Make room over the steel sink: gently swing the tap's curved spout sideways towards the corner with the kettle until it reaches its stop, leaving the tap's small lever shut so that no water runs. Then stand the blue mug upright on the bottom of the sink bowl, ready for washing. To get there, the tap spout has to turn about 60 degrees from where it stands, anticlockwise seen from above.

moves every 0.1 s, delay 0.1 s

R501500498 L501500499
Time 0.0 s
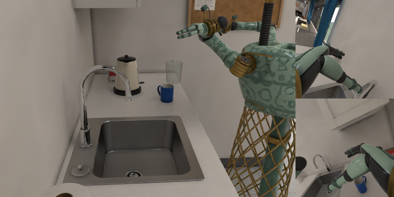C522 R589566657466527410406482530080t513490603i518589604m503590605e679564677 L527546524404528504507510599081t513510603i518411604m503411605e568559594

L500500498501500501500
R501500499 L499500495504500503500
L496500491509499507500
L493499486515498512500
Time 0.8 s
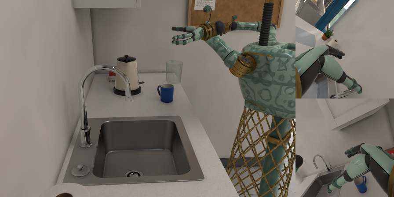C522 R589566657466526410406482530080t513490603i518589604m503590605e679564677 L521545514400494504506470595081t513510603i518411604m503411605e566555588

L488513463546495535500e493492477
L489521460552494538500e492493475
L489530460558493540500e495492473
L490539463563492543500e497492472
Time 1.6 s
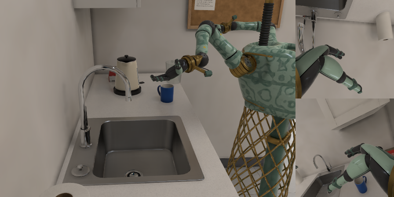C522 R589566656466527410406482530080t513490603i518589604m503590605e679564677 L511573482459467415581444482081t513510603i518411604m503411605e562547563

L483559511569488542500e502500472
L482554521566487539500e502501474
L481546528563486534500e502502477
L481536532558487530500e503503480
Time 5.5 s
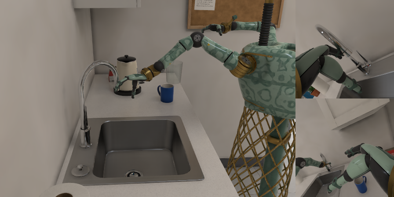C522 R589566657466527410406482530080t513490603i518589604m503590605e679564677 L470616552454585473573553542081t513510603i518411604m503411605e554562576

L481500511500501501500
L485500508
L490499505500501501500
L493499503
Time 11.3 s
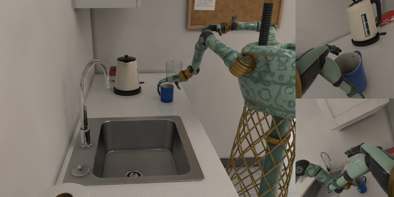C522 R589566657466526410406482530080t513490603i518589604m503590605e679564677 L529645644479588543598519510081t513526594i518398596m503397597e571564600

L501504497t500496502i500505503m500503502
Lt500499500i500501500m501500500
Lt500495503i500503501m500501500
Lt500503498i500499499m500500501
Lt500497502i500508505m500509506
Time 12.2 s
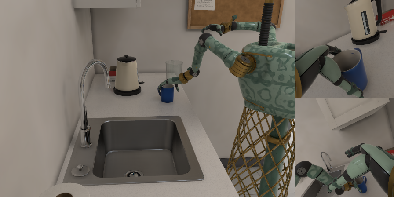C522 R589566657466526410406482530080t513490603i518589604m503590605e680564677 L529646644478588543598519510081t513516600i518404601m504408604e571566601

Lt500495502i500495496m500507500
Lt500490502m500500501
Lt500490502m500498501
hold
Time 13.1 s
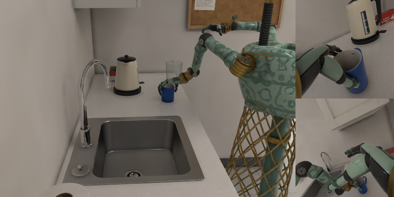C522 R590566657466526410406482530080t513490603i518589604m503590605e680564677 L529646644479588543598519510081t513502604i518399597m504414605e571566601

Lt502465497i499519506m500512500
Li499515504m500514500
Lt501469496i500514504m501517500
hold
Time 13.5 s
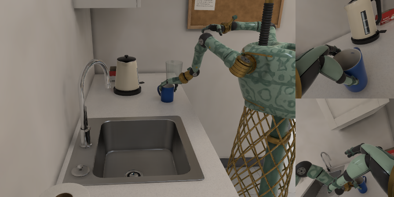C522 R590566657466526410406482530080t513490603i518589604m503590605e680564677 L529646644479588543598518510073t514496605i517407600m503414605e571566601

hold
hold
L500494498
L500485498
L499477495
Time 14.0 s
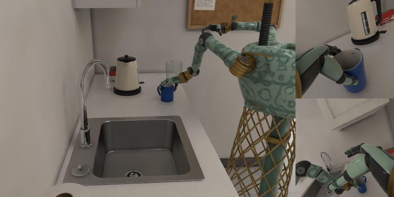C522 R589566657466526410406482530080t513490603i518589604m503590605e679564677 L529645644479588543598518510073t513497605i518408601m503414605e571566600

L498471489
L499477488
hold
L500498497t500473497i499508503m501512501
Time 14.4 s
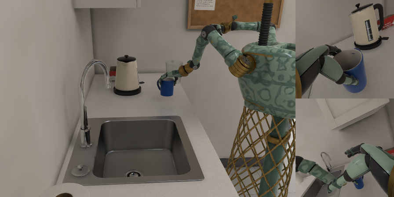C522 R590566657466526410406482530080t513490603i518589604m503590605e680564677 L528635641479588543598519510073t513497605i518408601m503414605e573557596

Lt500482499i500503501m501509500
Lt499488500i500499500m501507501
Lt500493500i500498499m501506500
L499499494t500497500i499496498m501504500
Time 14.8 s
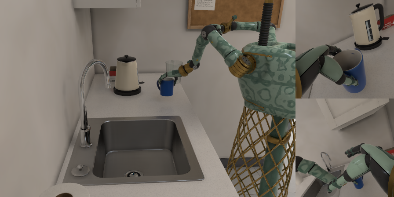C522 R589566657466526410406482530080t513490603i518589604m503590605e680564677 L528635641479588543598519510075t512497605i518406600m503413605e573557596

L493499481501497500500t501499500i499496498
L487499467501494500500t501490501i500503502m501509501
L482500457500493500500t502477498i500512504m500510500
L479502453499492500500t502468494i500520506m500512499
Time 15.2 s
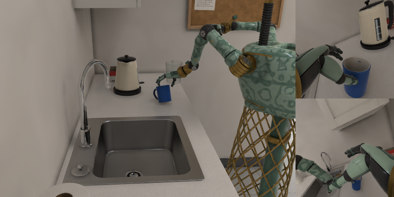C522 R590566657466526410406482530080t513490603i518589604m503590605e680564677 L524635632477588542597519516069t512493605i518405600m504419606e570555592

L478502452500491500500t500510499m499502500
L478502452500491500500t499523500i500509503
L479501452499490500500t499526501
L479500452499490500500m500498500
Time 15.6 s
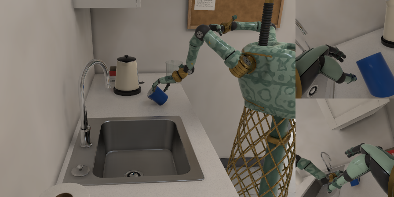C522 R589566657466526410406482530080t513490603i518589604m503590605e679564677 L513635611471588539594518528058t512493605i517422605m503424606e562554581

L480500452500491501500t500502499
L480499451500491501500
L479500451500491500500
L478500452500491500500
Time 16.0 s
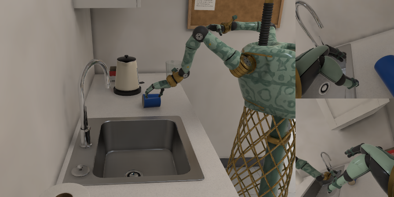C522 R590566657466526410406482530080t513490603i518589604m503590605e680564677 L503635590466588534589518541064t512499604i517423606m503423606e557554568

L478500453499491500500
L479500453499491501500
L480500453499490501500
L480502454500490501500
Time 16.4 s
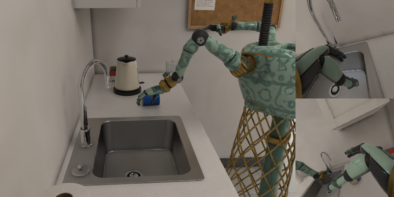C522 R589566657466527410406482530080t513490603i518589604m503590605e679564677 L493636569462588529583518553063t512499604i517423606m503423606e555555557

L481511456500490501500
L483522461499491500500
L487535473499495500500
L493544485
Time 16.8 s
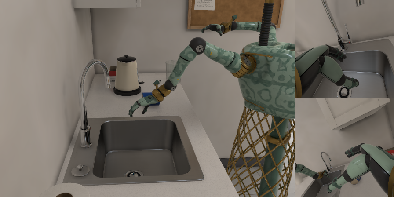C522 R589566656466527410406482530080t513490603i518589604m503590605e679564677 L484643550459588524576518563063t512499604i517423606m503423606e551563549

L498549493500499501500
L501551499
L502551501
L503550501
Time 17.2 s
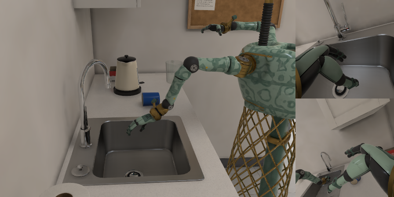C522 R589566656466527410406482530080t513490603i518589604m503590605e679564677 L482666547458588523575519564064t512499604i517423606m503423606e546583548

L503545501
L503539502
L503530501
L503521501
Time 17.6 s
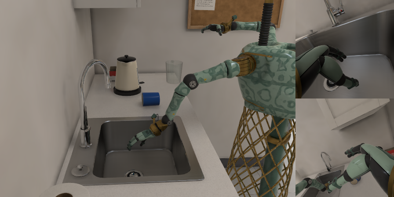C522 R589566657466527410406482530080t513490603i518589604m503590605e680564677 L482685548458588523575519564064t512499604i517423606m503423606e547604552

L503512501
L503506501
hold
L502499500
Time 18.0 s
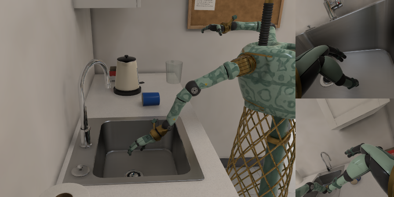C522 R589566656466527410406482530080t513490603i518589604m503590605e680564677 L482690548458588524575518564064t512499604i517423606m503423606e550612554

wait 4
L503498500
L503497501
hold
hold
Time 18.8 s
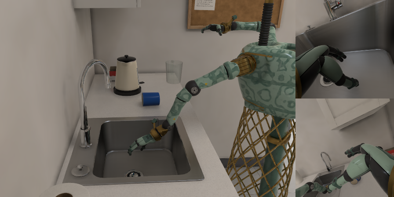C522 R589566656466527410406482530080t513490603i518589604m503590605e679564677 L483690548458588524575518564064t512499604i517423606m503423606e550612554

L502483502496506501500t500502501i500498500m500498500
L503468505492513502500t500510500i500490499m500490499
L504464507491515502500t500517496i500482495m500482496
L503464507490516502500t501520493i500478491m500480493
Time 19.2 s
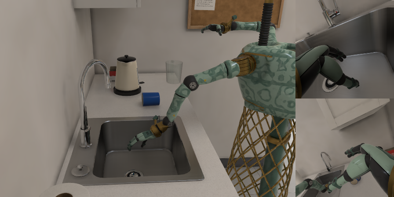C522 R589566657466527410406482530080t513490603i518589604m503590605e679564677 L483683549459589522580523555069t512502605i518420606m503420606e547603553

L503463507490516502500t502517492
L503464507491515502500t500511493i500491494m500490494
L503464506491515502500t499505496
L503464506490515502500
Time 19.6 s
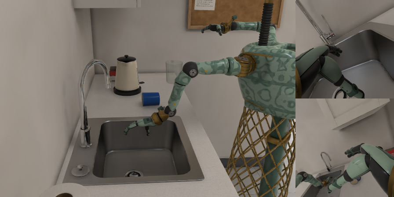C522 R589566656466527410406482530080t513490603i518589604m503590605e679564677 L484667552461590518590532531081t514522597i518399597m503401599e545587548

L503465507490515502500
L503466508491515502500m500499500
L504469510491515502500
L505472512491515502500
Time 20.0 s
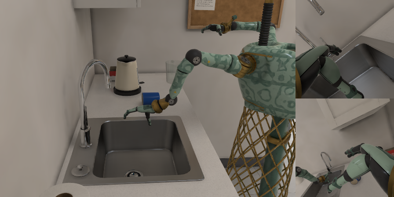C522 R589566656466527410406482530080t513490603i518589604m503590605e679564677 L485652555462592514593537504081t512524595i518398596m503397597e548573546

L505475516491515502500
L506478519491515502500
L507482521490515502500
L507486523490515502500
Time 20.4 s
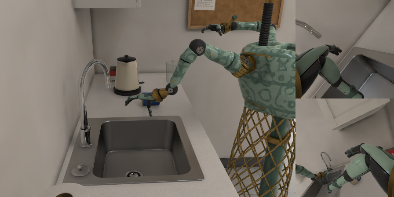C522 R589566656466527410406482530080t513490603i518589604m503590605e679564677 L487641562462592509589539477081t512524595i518398596m503397597e551563548

L508489527491515502500
L509492530491516502500
L510496532491516502500
L511498533491515502500
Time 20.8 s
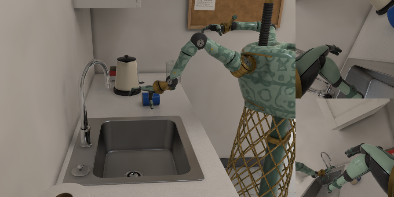C522 R589566657466527410406482530080t513490603i518589604m503590605e679564677 L489636573461592504579536451081t512524595i518398596m503397597e553558554

L511499534491515501500
L510499535491515501500
L510499534491515502500
L511499534491515502500
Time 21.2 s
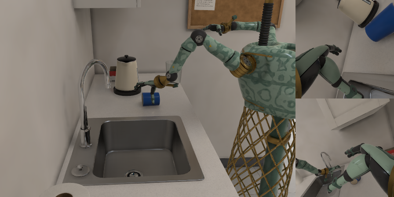C522 R589566657466527410406482530080t513490603i518589604m503590605e679564677 L494635589459591500565529429081t512524595i518398596m503397597e555556564

L511499534491515502500
L510499534492515502500
L510499534492515502500
L511499533491515502500
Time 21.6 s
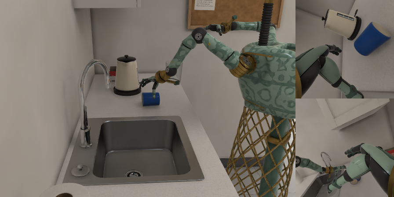C522 R589566657466527410406482530080t513490603i518589604m503590605e680564677 L498635604456590497545520413081t512524595i518398596m503397597e557556573

L511500533491516501500
L510500534491516501500
L510500532492515502500
L509499528493513502500
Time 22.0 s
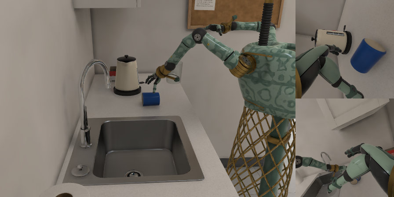C522 R589566657466527410406482530080t513490603i518589604m503590605e680564677 L502635620452588495523506403081t512524595i518398596m503397597e558557578

L506499515496507501500
hold
hold
hold
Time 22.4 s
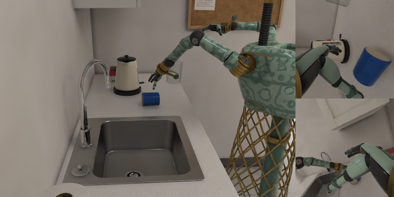C522 R589566657466526410406482530080t513490603i518589604m503590605e680564677 L504634628450586494511500401081t512524595i518398596m503397597e556560577

hold
hold
hold
L503502498
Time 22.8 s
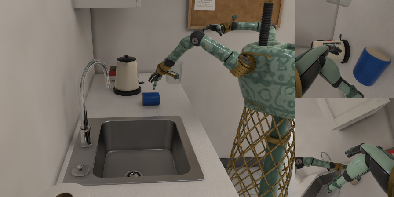C522 R589566657466526410406482530080t513490603i518589604m503590605e680564677 L504634628450587494511500401081t512524595i518398596m503397597e556560577

hold
hold
L502518498
L502534497
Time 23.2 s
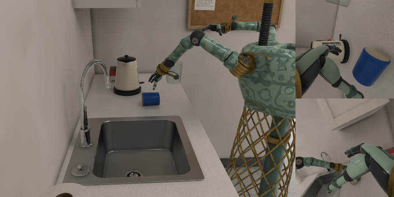C522 R589566657466527410406482530080t513490603i518589604m503590605e680564677 L504636627450587495511500401081t512524595i518398596m503397597e556560578

L501536498
L501532498
L502526497
L502519497
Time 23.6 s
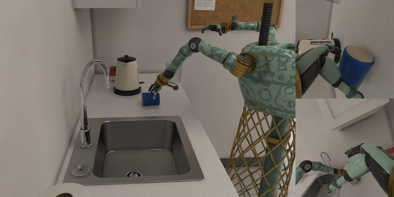C522 R589566657466526410406482530080t513490603i518589604m503590605e680564677 L504651627450587494511500401081t512524595i518398596m503397597e556569586

L502510497
hold
hold
hold
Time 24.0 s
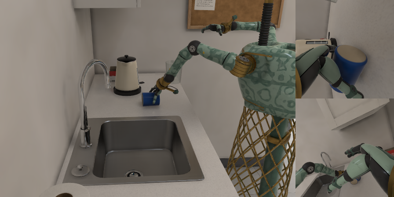C522 R590566657466527410406482530080t513490603i518589604m503590605e680564677 L504655627450587495511500401081t512524595i518398596m503397597e556573588

hold
hold
L501500499
L501499499
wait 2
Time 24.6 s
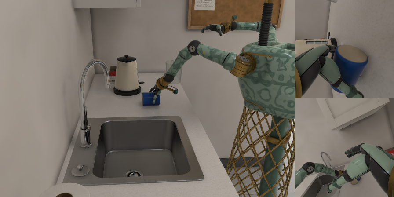C522 R589566657466526410406482530080t513490603i518589604m503590605e680564677 L503655627450587494511500401081t512524595i518398596m503397597e556573588

L502500498
hold
Lt501495504i500507505m500508506
Lt501488507i500511507m500512507
Li500511507m500512507
Li500512506m500513504
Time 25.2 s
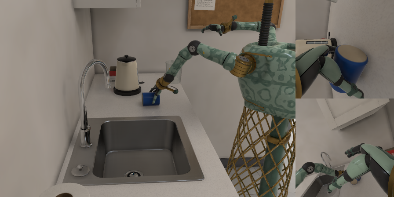C522 R589566657466526410406482530080t513490603i518589604m503590605e680564677 L503655627450587494511500401081t513517600i518405601m503405602e556573588

Li500512504m500512502
Lt500497502i500499500m500511501
Lt500494502m500513500
Lt500490502m500500501
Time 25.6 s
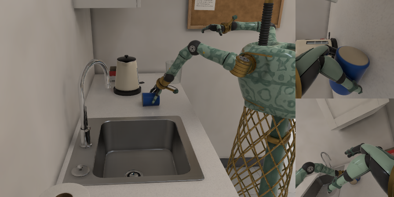C522 R590566657466526410406482530080t513490603i518589604m503590605e680564677 L504654627450587495511500401081t513511603i517412604m503417605e556573588

Lt500493501i500499499m501500500
Lt500488503i500510503m500505500
Lt501477504i500519504m500514499
Lt501468504i500523505m500519499
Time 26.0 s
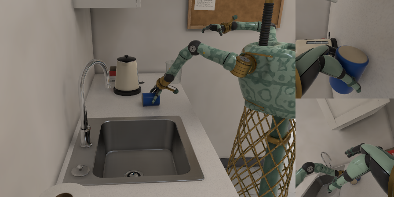C522 R590566656466527410406482530080t513490603i518589604m503590605e680564677 L504654626450587494511500401081t512508603i517412604m503415605e556573588

Lt501469502
Lt501469500i500520503m501521498
Lm501519498
Lt501467500e492504489
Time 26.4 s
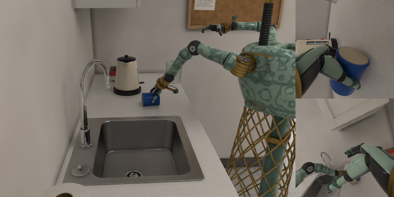C522 R590566657466526410406482530080t513490603i518589604m503590605e679564677 L504654627450587495511501401073t513504605i517417606m503420605e556573588

Le489504483
Le490506485
Le491507486
L501501498499500500500e493507488
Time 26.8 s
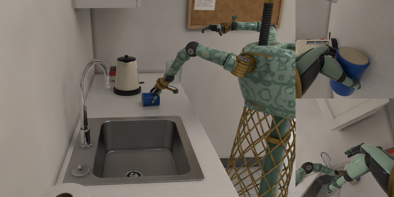C522 R590566657466526410406482530080t513490603i518589604m503590605e680564677 L504654627450586495511501401073t513504605i517418606m503420605e552573583

Li500517502e495506490
Le495507492
Le496507493
L501501497e497506494
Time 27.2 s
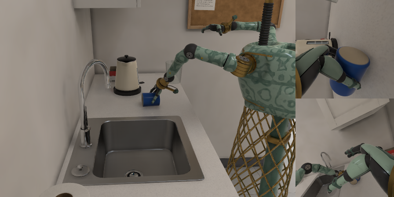C522 R590566657466526410406482530080t513490603i518589604m503590605e680564677 L504654627450586495511500401073t513504605i517418606m503420605e550575577

Le496508495
L501499497
L501491496
L502485496499498500500
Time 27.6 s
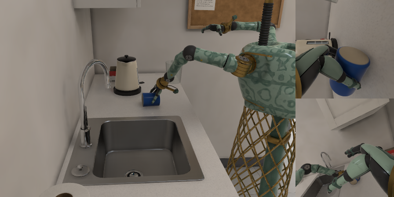C522 R589566657466526410406482530080t513490603i518589604m503590605e680564677 L504654627450587495511500401073t513504605i518418606m503420605e548576574

L504487496500492500500e507487510
L505491495500486500500i499515502e508490515
L505495494500484500500e510492520
L504497493500483500500e511494523
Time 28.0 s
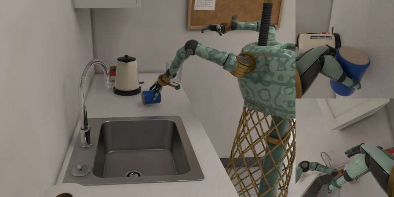C522 R589566657466527410406482530080t513490603i518589604m503590605e680564677 L504649625452587487526500403073t513504605i518418606m504420605e551570576

L503498493500483500500
L504499492500483500500
L504499491499483501500
L504499491499483501500
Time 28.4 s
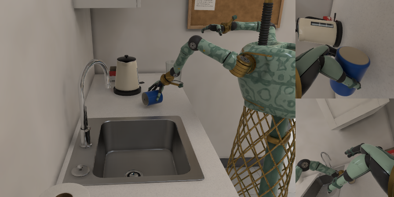C522 R589566657466526410406482530080t513490603i518589604m503590605e680564677 L506649622457587475550500413073t513504605i518418606m504420605e556567584

L504499492500484500500
L504501493500485500500
L504505493500486500500
L504509493500490500500
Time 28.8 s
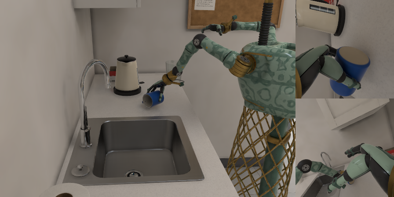C522 R589566657466526410406482530080t513490603i518589604m503590605e680564677 L507650619464586465570500428073t513504605i518418606m504420605e563566594

L503512495500495500500
L501511496
L501506496
hold
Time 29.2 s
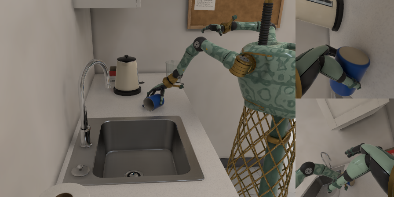C522 R589566657466526410406482530080t513490603i518589604m503590605e680564677 L507654618467586462575500433073t514504605i517418606m503420605e564570597

hold
Lt499467501i500515502m500518499
Lt499478502i500509502m500512500
Lt500495501i500502501m500503500
Lt500501500i500499500m501499500
Lt500502500i501500500m501498500
Lt500502500i500499500m500497500
